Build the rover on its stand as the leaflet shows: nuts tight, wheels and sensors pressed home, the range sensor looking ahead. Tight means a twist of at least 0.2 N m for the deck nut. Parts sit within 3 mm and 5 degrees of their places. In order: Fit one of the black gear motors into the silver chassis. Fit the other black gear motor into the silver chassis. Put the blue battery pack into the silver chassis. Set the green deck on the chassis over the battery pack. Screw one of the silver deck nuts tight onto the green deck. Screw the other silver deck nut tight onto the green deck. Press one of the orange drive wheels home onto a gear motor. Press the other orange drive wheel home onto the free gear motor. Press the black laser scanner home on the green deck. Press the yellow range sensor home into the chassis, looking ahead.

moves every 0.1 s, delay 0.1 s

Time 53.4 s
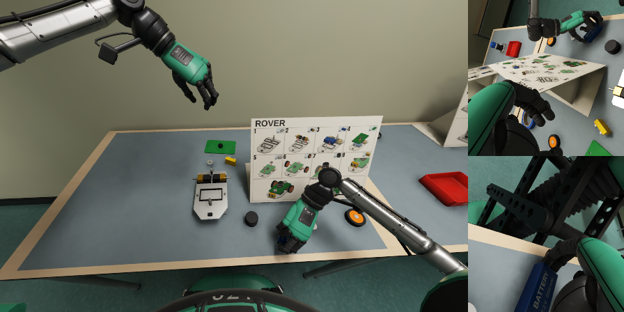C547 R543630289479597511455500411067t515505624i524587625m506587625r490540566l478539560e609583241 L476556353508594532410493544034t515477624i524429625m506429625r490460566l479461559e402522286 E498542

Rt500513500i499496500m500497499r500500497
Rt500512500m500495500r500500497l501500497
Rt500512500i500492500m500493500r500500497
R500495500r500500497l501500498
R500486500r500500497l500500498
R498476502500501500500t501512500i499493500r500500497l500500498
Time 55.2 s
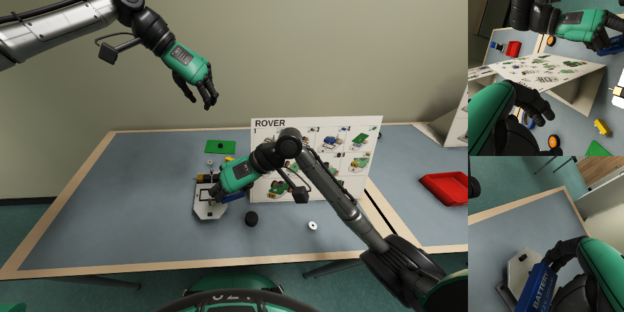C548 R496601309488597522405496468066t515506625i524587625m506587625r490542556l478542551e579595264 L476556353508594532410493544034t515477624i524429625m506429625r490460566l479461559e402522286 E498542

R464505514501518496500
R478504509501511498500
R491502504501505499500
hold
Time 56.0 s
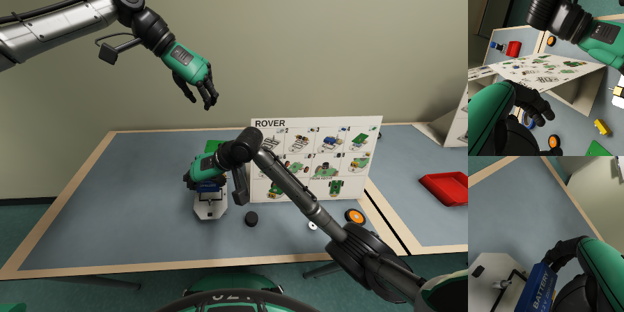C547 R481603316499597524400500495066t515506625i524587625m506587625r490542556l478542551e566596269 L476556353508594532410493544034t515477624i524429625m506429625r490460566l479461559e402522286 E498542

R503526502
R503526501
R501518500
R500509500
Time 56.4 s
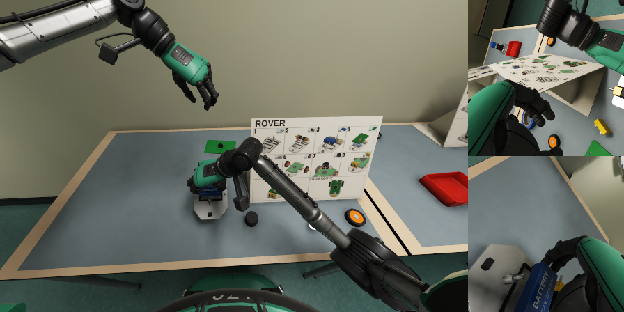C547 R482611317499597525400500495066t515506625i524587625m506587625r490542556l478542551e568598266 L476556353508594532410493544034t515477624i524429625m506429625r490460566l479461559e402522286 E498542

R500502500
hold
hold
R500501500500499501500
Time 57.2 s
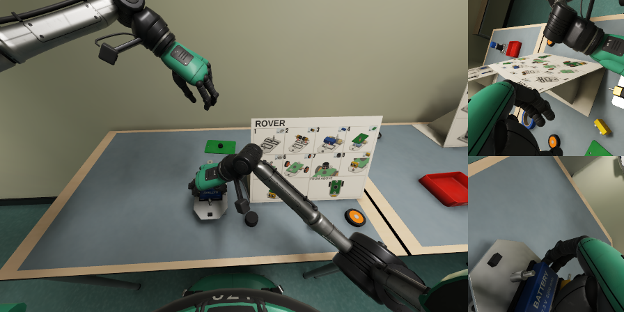C547 R481616317498597524400499494066t516506625i524587625m506587625r490542556l478542551e569598264 L476556353508594532410493544034t515477624i524429625m506429625r490460566l479461559e402522286 E498542

Rt499513499i500494500r500501499
hold
hold
R501502500499499500500t500506500i500497500m500497500 L501506504500494498500t500504500i500496500m500496500
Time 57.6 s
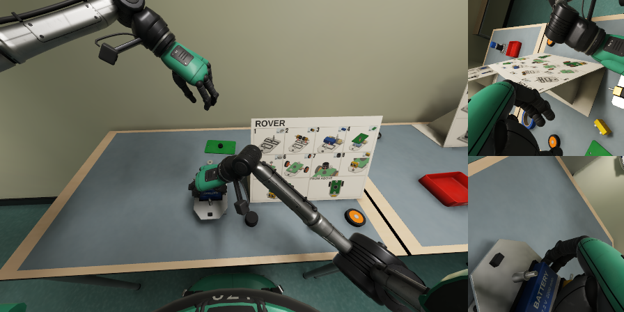C547 R481616317498597524400500494066t515506624i524587625m506587625r490543556l478542551e569598264 L476556353508594532410493544034t515477624i524429625m506429625r490460566l479461559e402522286 E498542

R501501501t500500501i499500500m500499500 L502513508499488496500
R500501501t500499500i500501500m500501500 L502523513499481493500
R501500500501500500500t500498500i500501500m500501500 L503529518499475491500e489511493
R501493500t500497500i500502500m500502500 L504534521498471490500e489511492
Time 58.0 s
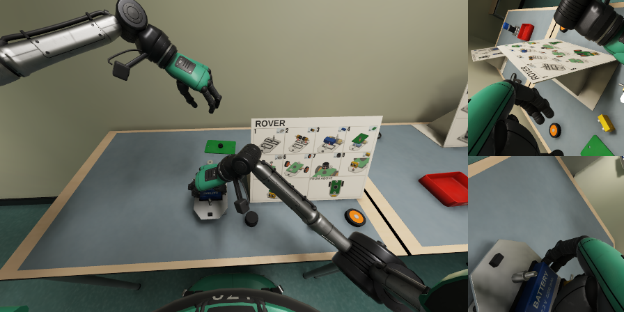C547 R481616317498597523400500494068t515506624i524588625m506588626r490543556l478542551e569598265 L477562357508594533403500525041t514481624i524425625m506425625r490460566l479461559e401525285 E498542

R502484500500500501500t500496500i500503500m500503500 L505535521498469489500e492511495
R507478498499500503500t500495500i500505500m500505500r500499502l500499503 L505537521499469488500e493511495
R515477496500499504500r500498506 L504537522499469488500
R530483493500499506500r500499505l501498506e525501484 L504535521499469489500
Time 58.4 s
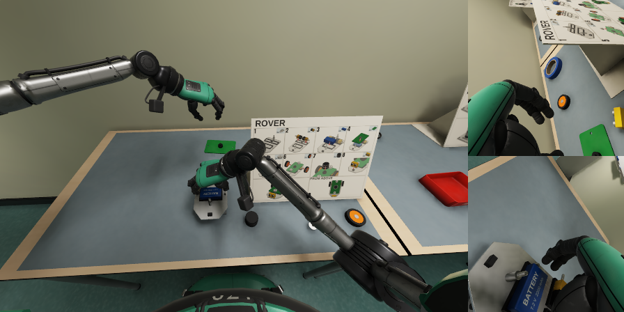C547 R483610316496597524400498494077t515501624i524593625m506593626r490542557l478541552e570598265 L479577365508594533403515482041t515481624i524425625m506425625r490460566l479461559e398530283 E498542

R544493489500498508500r500499503l500499503e537503471 L505535520499470489500
R553501487500498507500r500498503l500500503 L506532519499472490500e510502508
R555504486r500498503l500500502 L506531519498473490500e510520508
R557508485500500500500r500499503 L505532519496472490500e512537508
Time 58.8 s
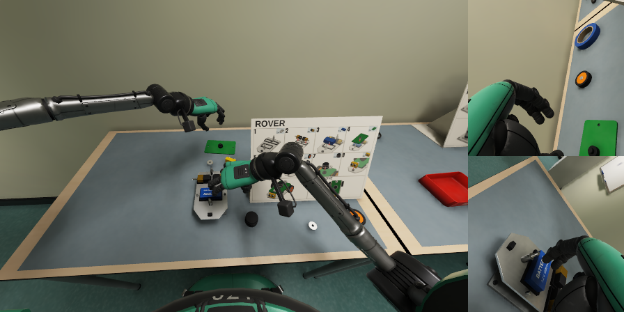C547 R501607312486596524401488491080t515499624i524594625m506594626r490540563l478540557e583598255 L480592374508594534421527444041t515481624i524425625m506425625r490460566l479461559e400531285 E498542

R559510484501500498500 L503534522493470491500
R560512484502500496500r500501501l501500501 L503533523490470493500
R558515484501500495500r500501501 L504533523487470495500
R550515487501500495500r500501501l500499501e527477465 L505531522485471498500
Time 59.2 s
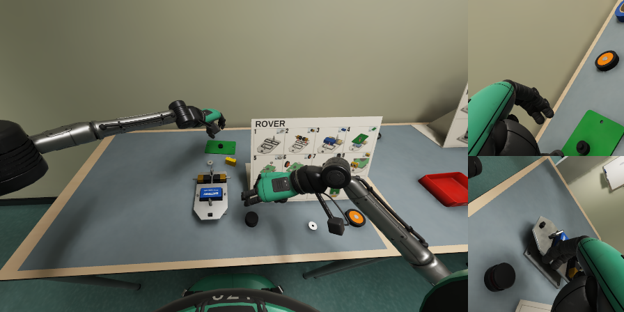C547 R525611306489596526401491491080t515499624i524594625m506594626r490540565l479540559e602590238 L482606382507597525454525415041t515481624i524425625m506425625r490460566l479461559e408545290 E498542

R538512490501500496500l500499501 L504529521483473500500
R524508494500500497500 L503524518485477502500
L502518513488482502500
L502511507493489502500
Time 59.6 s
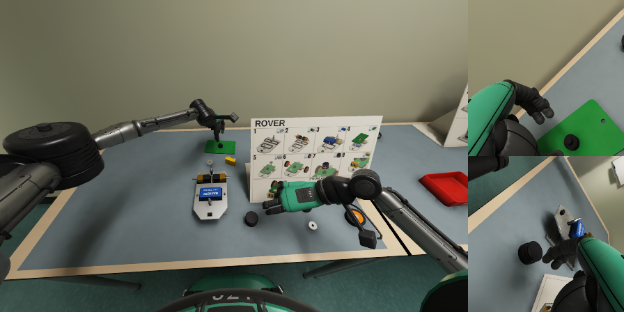C547 R538615302493596527401495490080t515499624i524594625m506594626r490540566l479539560e610582226 L484616389501600504487504401041t515481624i524425625m506425625r490460566l479461559e425550296 E498542

R500501499 L501504503497495501500
hold
hold
R500499500
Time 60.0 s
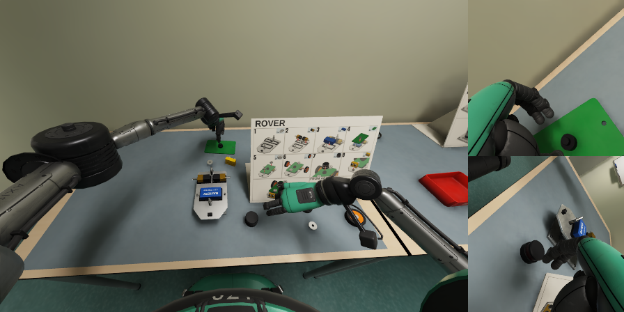C547 R538615302493596527401496490080t515499624i524594625m506594626r490540566l479539560e611582226 L484618390500600500494500400041t515481624i524425625m506425625r490460566l479461559e433551298 E498542

L500500500
hold
R500500501
hold
R500499500
hold
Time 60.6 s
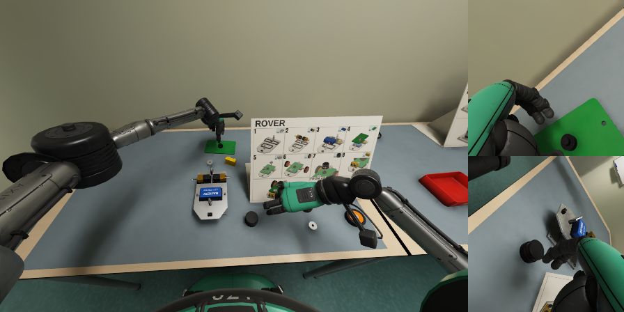C547 R538615302493596527401496490080t515499624i524594625m506594626r490540566l479539560e611582226 L484618390500600500494500400041t515481624i524425625m506425625r490460566l479461559e433551298 E498542

hold
R500500500 L500509499t500498500i500502500m500503500
L500519499t501495500
L500526499500501500500t500498500m500502500
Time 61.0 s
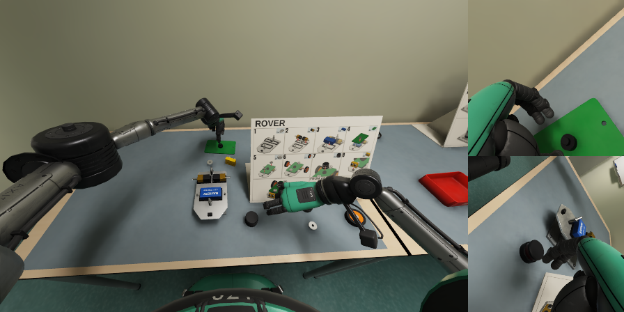C547 R538615302493596527401496490080t515499624i524594625m506594626r490540566l479539560e611582226 L484619390500600500494500400041t515481624i524426625m506425625r490460566l479461559e434551298 E498542

L500524500
L500521500
L500516500t500501500
hold
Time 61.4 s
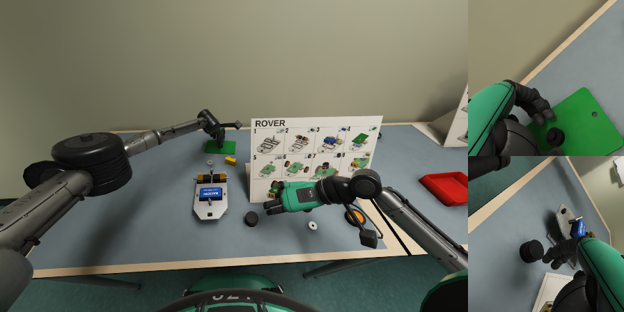C548 R538615302493596527401496490080t515499624i524594625m506594626r490540566l479539560e611582226 L484629390500600500493500400037t515479624i524427625m506427625r490460566l479461559e437556297 E498542

L500502500
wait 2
Lt500498500i500502500m500503500
Lt500492500i500508500m500508500
Lt500489500i500512500m500512500
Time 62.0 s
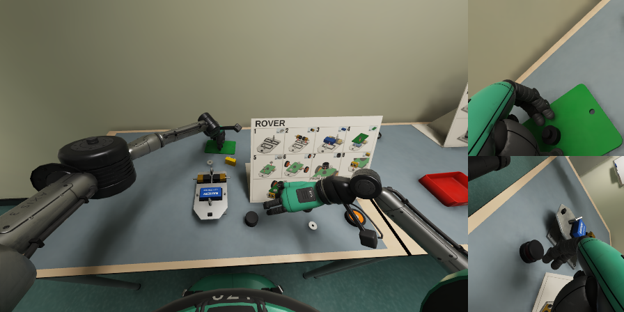C547 R538615302493596527401496490080t515499624i524594625m506594626r490540566l479539560e611582226 L484632390500600500493500400036t515479624i524428625m506428625r490460566l479461559e438558297 E498542

Lt500489500i500511500m500507500
Lt500496500i500505500m500505500
Lt500499499i500500499m500502499
Lt501494498i499501499m500504498r500500498l500500499
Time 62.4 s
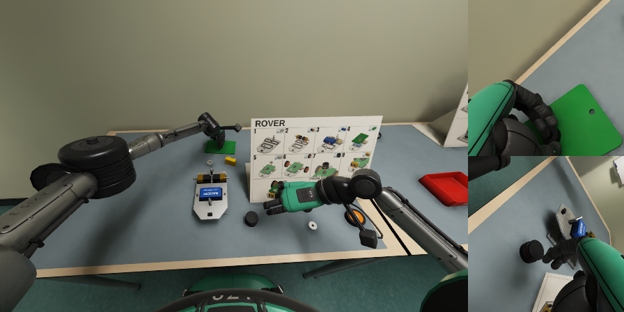C547 R538615302493596527401496490080t515499624i524594625m506594626r490540566l479539560e611582226 L484631390500600500493500400018t515471625i524438626m506436626r490460566l479461559e438557297 E498542

Lt501489496i499503498m500506497r500500497l500500497
Lt501489497i499504499r500500497
Li499505499m500506498r500500497l501500497
L500499500r500500497
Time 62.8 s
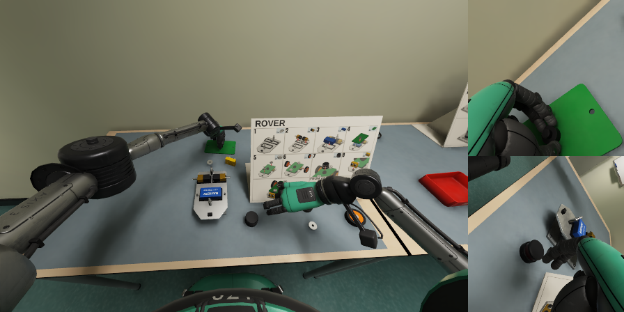C547 R538615302493596527401496490080t515499624i524594625m506594626r490540566l479539560e611582226 L484632390500600500493500400017t515470624i524439625m506437625r490460563l479461557e438558297 E498542

L500491500r500500497l501499498e497492502
L500479499501501500500r500500497l500500498e488486503
L500466494504504500500
L500460486508509499500r500499497l500500498
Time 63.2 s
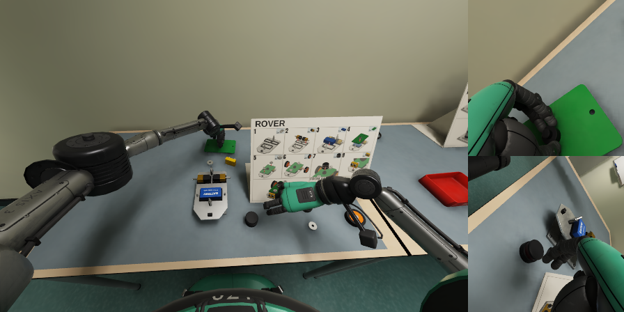C547 R538615302493596527401496490080t515499624i524594625m506594626r490540566l479539560e611582226 L484628390500600501492501400017t515470624i523439625m506437625r490460560l479460554e436555297 E498542

L500456476514515498500
L501456467519521498500
L502460459519526499500i500504499r499499499l500499499
L503463455516529502500e450483475
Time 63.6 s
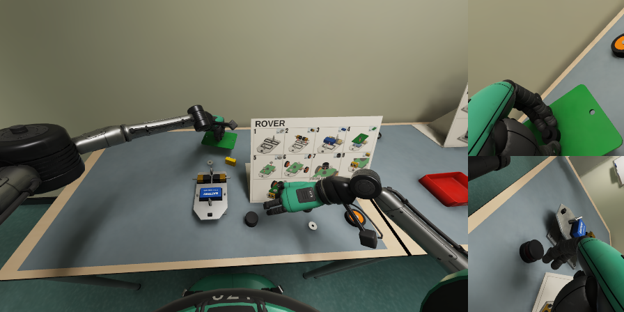C547 R538615302493596527401496490080t515499624i524594625m506594626r490540566l479539560e611582226 L484611382504598519474519405017t515470624i523439625m506437625r491459557l479460552e415549293 E498542

L503469453511531505500e460474478
L504474452507533508500r500498499l500499499
L504479452502534510500
L504483453499533511500
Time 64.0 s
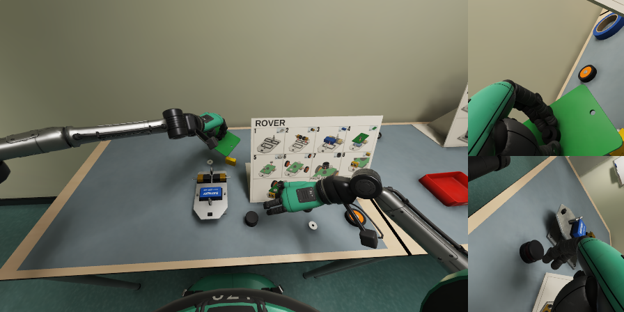C548 R538615302493596527401496490080t515499624i524594625m506594626r490540566l479539560e611582226 L486598364509594533436531430017t515470624i524439625m506437625r490458556l478459551e398539283 E498542

L504488459495530510500e496464494
L503494464492527509500e499483497
L504500467489525509500
L504506468485525509500
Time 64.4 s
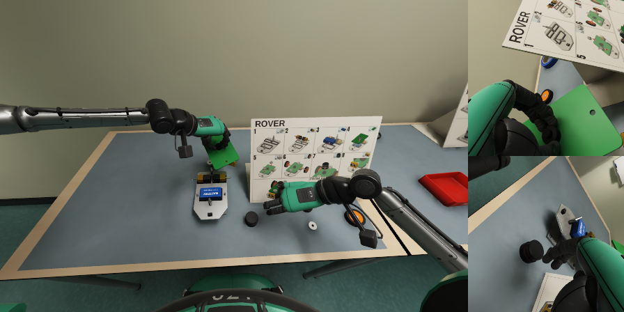C547 R538615302493596527401496490080t515499624i524594625m506594626r490540566l479539560e611582226 L487594346508597525409517462017t515470624i524439625m506437625r490457556l478458551e394527280 E498542

L504508472484523508500
L504508478487519506500
L503505485491512504500
L501502493495506502500
